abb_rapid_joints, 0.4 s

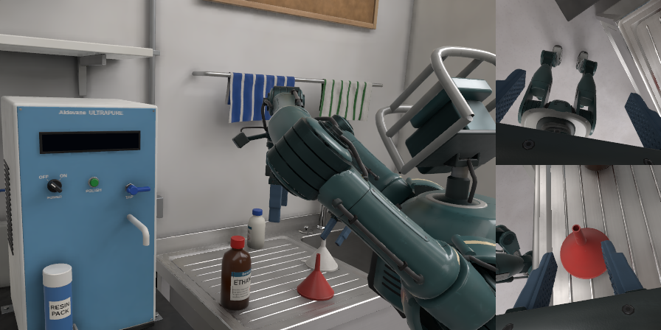R joints 130 29 104 110 66 94 5, 235 -487 165, 46 54 -71, 76 -65 0, 50. L joints 130 13 -89 90 129 -99 80, 352 -8 383, 0 0 -100, 0 -100 0, 110. Torso joints 456. Camera 259 817 617, 19 -97 -18, -98 -20 5
T_ROB_R: MoveAbsJ [130.5,28.9,104.4,110.2,66.1,93.7,5.1], vmax, fine, tool0;
T_ROB_R: g_MoveTo 49.9;
T_ROB_L: MoveAbsJ [129.7,13.0,-89.4,89.5,129.0,-99.0,79.9], vmax, fine, tool0;
T_ROB_L: g_MoveTo 110.0;
Set_torso [455.6];

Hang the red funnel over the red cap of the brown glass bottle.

T_ROB_R: MoveAbsJ [127.9,27.5,113.6,114.6,71.5,86.3,4.0], vmax, fine, tool0;
T_ROB_L: MoveAbsJ [129.9,12.9,-89.3,89.3,129.1,-99.2,79.9], vmax, fine, tool0;
Set_torso [453.8];
